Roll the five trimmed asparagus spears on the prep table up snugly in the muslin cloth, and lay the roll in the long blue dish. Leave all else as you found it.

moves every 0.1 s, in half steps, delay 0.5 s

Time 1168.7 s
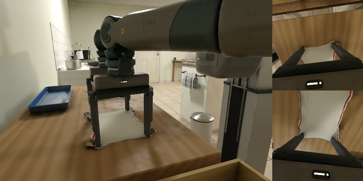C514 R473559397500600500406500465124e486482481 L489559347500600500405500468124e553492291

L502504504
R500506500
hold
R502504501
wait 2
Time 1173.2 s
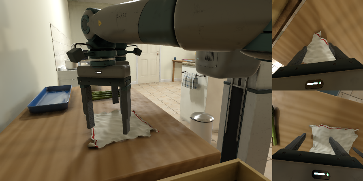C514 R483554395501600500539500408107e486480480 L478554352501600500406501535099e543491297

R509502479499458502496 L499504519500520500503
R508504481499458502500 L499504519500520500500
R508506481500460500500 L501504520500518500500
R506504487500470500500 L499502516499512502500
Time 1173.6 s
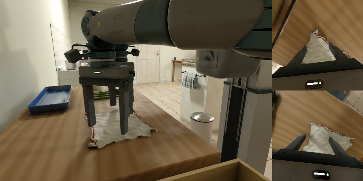C514 R484554392501600500561500421104e487481477 L477554355501600500411501546099e541490299

hold
L502498504
L503498502500502500500
hold
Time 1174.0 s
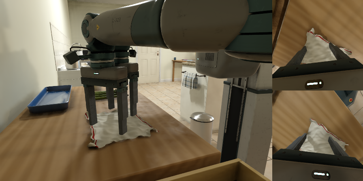C514 R485555388501600500579500438100e488481474 L477555358501600500417501556103e539491300

hold
hold
R502502501500498500500 L501500503
R503506502500496500500 L502504504
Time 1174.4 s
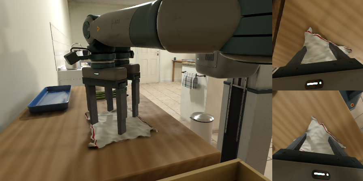C514 R486556387501600500585500447100e489482472 L477556359501600500420501559103e538491301

R504508501500494500500 L502506504
R504508501500492500500 L502508504500498500500
R503508499500492500500 L503508502
R503506499499492502500 L503508502
R503504499
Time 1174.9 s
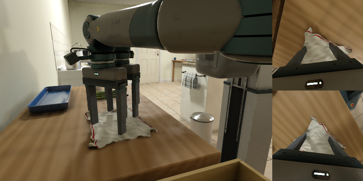C514 R486556387501600500585500447100e489482472 L477556359501600500420501560103e538491301

hold
hold
L502498501
hold
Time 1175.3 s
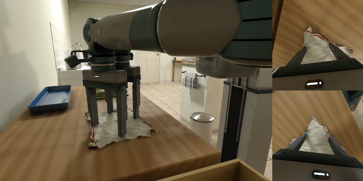C514 R486558387501600501587500451100e489483471 L477558359501600500420501559103e538492301

hold
R501500503 L502500501
R501504503 L503502502
R501506503 L503506502
R503508502 L502508504
R503510502 L502510501
L502510501
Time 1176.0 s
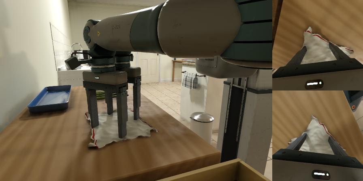C514 R486558386500600500588500452100e489483471 L477558359501600500419501559103e538492301

R502508501
L502508501
hold
hold
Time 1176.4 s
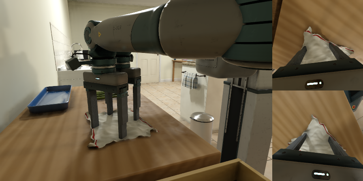C514 R486559386500600500588500452100e489484471 L477559359500600500419500559103e538493301

hold
R503506502
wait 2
R503506502501500498503 L502506501500500500505
hold
R502506504500498500500
R504506505498498499500 L500508500500498500497
R504508505498498499505
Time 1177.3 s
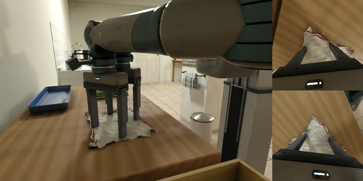C514 R486559386500600500588500452100e489484471 L477559359500600500419500559103e538493301

R506508506 L498506499500498500504
L499506497500498500506
R506506506 L498508496500496500500
hold
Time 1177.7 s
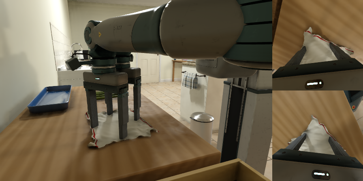C514 R486559386500600500588500453103e489484471 L477559359500600500419500559107e538493301

R506508506
R504508505501500498505
L500506500
hold
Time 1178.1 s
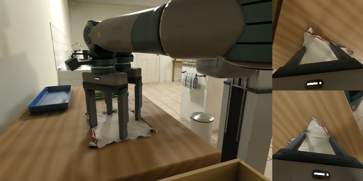C514 R486559387500600500589500453108e489484472 L477559359500600500419500558110e538493301

R502508504501500498497
hold
hold
hold
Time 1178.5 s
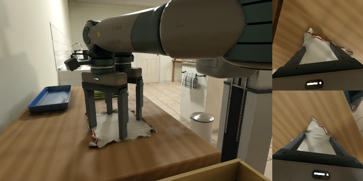C514 R487559387500600500589500454112e489484472 L476559359500600500418500557110e538493301

hold
L501506498500500500505
R502508504498500499505 L501508498
R503508507 L499508497500498500500
hold
R503506507501500498500 L499508497500496500500
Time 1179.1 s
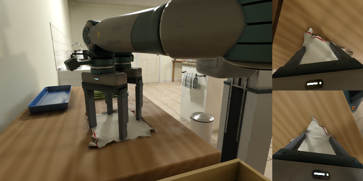C514 R487559387500600500589500454110e489484472 L476559358500600500418500557110e538493301

R503508507 L498508496
R504508508501500498504 L498508496500498500504
L499506494499498502500
R503508509
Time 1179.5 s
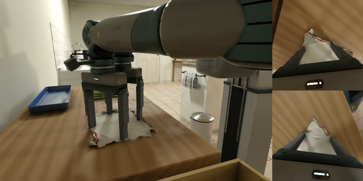C514 R487559387500600500589500454114e489484472 L476559358500600501418500557115e538493301

L499508497
R503508507 L501508498
R501508506501500498500 L501508498500500500500
hold
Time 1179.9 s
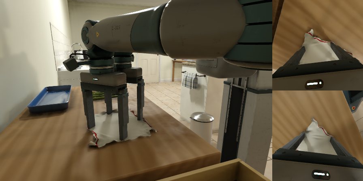C514 R487559387500600500589500454118e489484472 L476559358500600501417500556118e538493301

hold
hold
hold
hold
R503508507501500498503 L501508498500500500505
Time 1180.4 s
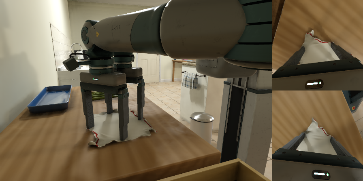C514 R487559388500600500589500454118e489484473 L476559358500600500416500555119e538493301

L499508497
R503508507500498500503 L499508497500498500500
R504508508 L498508496
R504508508500498500503 L498508496498498499500
L498508496497498501500
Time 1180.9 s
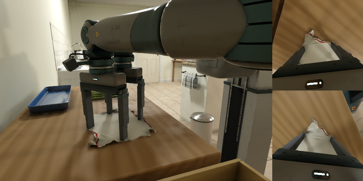C514 R487559388500600500589500454118e489484473 L476559358500600501416500555119e538493301

R504508508 L498508496497498501504
L498508496
R504508508 L498508496500498500500
hold
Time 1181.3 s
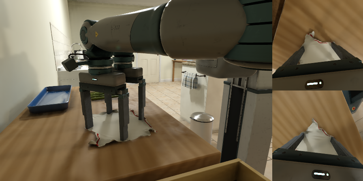C514 R487559388500600499589500455125e488484473 L475559357500600501416500554123e538493301

hold
hold
hold
hold
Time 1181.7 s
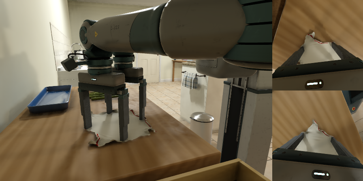C514 R488559388500600499589500455125e488484474 L475559357500600500415500553127e538493301

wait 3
R503506507 L501506498498500499497
hold
R502506504 L502506501
hold
R502504504501500498497
L503504502
